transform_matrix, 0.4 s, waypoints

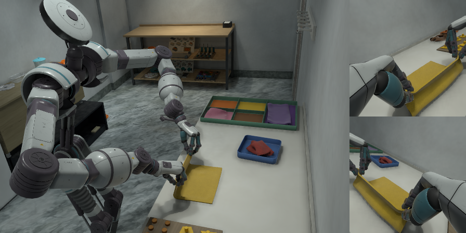R 554 -176 101, 11 31 -94, 95 24 19, 0, tips 21 41 154, 30 60 154, 7 58 154. L 577 68 100, 6 -33 -94, -89 40 -20, 0, tips 21 -45 154, 31 -62 155, 6 -61 153. Base. Camera 842 -1306 1024, -21 87 -45, 98 20 -7
right matrix: -0.287 0.951 0.115 0.554 0.920 0.240 0.311 -0.176 0.268 0.195 -0.944 0.101; gripper: 0.000; thumb: 0.021 0.041 0.154; index: 0.030 0.060 0.154; middle: 0.007 0.058 0.154
left matrix: -0.445 -0.894 0.062 0.577 -0.855 0.402 -0.327 0.068 0.268 -0.199 -0.943 0.100; gripper: 0.000; thumb: 0.021 -0.045 0.154; index: 0.031 -0.062 0.155; middle: 0.006 -0.061 0.153
base: 0.000 0.000 0.000

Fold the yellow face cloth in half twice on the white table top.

right matrix: -0.225 0.971 -0.081 0.585 0.915 0.239 0.324 -0.179 0.334 -0.002 -0.942 0.105; thumb: 0.023 0.066 0.146; index: 0.029 0.047 0.148; middle: 0.007 0.054 0.151
left matrix: -0.382 -0.914 -0.135 0.608 -0.861 0.405 -0.306 0.066 0.335 -0.001 -0.942 0.104; thumb: 0.023 -0.068 0.145; index: 0.029 -0.046 0.148; middle: 0.006 -0.058 0.151
